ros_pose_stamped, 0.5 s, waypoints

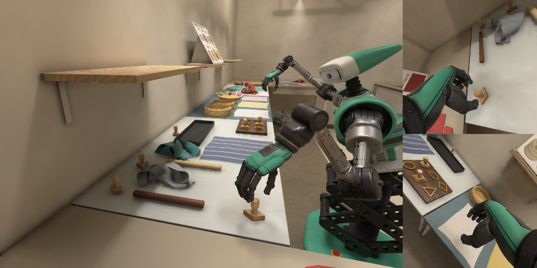R 578 -367 193, 1 0 -100, 84 54 1, 47, tips 15 16 125, 21 78 125, 4 78 125, -12 78 122, -28 80 109. L 383 719 82, 0 0 -100, -79 -61 0, 43, tips 15 -18 124, 21 -76 125, 4 -76 125, -13 -76 122, -28 -78 109. Base. Camera 279 1215 406, 44 -83 -33, -88 -47 0
right_pose: {position: {x: 0.5782, y: -0.3674, z: 0.1934}, orientation: {x: 0.478, y: 0.878, z: 0.003, w: 0.002}}
right_gripper: {position: 0.0468}
right_thumb: {thumb_x: 0.0145, thumb_y: 0.0159, thumb_z: 0.1245}
right_index: {index_x: 0.0215, index_y: 0.0778, index_z: 0.1253}
right_middle: {middle_x: 0.0040, middle_y: 0.0777, middle_z: 0.1251}
right_ring: {ring_x: -0.0125, ring_y: 0.0779, ring_z: 0.1218}
right_little: {little_x: -0.0278, little_y: 0.0804, little_z: 0.1090}
left_pose: {position: {x: 0.3832, y: 0.7193, z: 0.0825}, orientation: {x: -0.899, y: 0.439, z: -0.001, w: 0.000}}
left_gripper: {position: 0.0429}
left_thumb: {thumb_x: 0.0149, thumb_y: -0.0179, thumb_z: 0.1240}
left_index: {index_x: 0.0210, index_y: -0.0756, index_z: 0.1251}
left_middle: {middle_x: 0.0041, middle_y: -0.0759, middle_z: 0.1253}
left_ring: {ring_x: -0.0125, ring_y: -0.0763, ring_z: 0.1220}
left_little: {little_x: -0.0276, little_y: -0.0782, little_z: 0.1088}
base: {forward: 0.0000, left: 0.0000, turn_left: 0.000}

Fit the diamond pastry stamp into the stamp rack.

right_pose: {position: {x: 0.5785, y: -0.3676, z: 0.1932}, orientation: {x: 0.478, y: 0.878, z: 0.003, w: 0.001}}
right_gripper: {position: 0.0470}
right_thumb: {thumb_x: 0.0146, thumb_y: 0.0160, thumb_z: 0.1246}
right_middle: {middle_x: 0.0040, middle_y: 0.0776, middle_z: 0.1249}
right_ring: {ring_x: -0.0124, ring_y: 0.0785, ring_z: 0.1217}
right_little: {little_x: -0.0273, little_y: 0.0795, little_z: 0.1095}
left_pose: {position: {x: 0.3840, y: 0.7155, z: 0.0486}, orientation: {x: -0.898, y: 0.439, z: -0.001, w: 0.000}}
left_gripper: {position: 0.0427}
left_thumb: {thumb_x: 0.0150, thumb_y: -0.0179, thumb_z: 0.1240}
left_index: {index_x: 0.0209, index_y: -0.0754, index_z: 0.1251}
left_little: {little_x: -0.0283, little_y: -0.0785, little_z: 0.1090}
base: {forward: 0.0000, left: -0.0001, turn_left: 0.000}
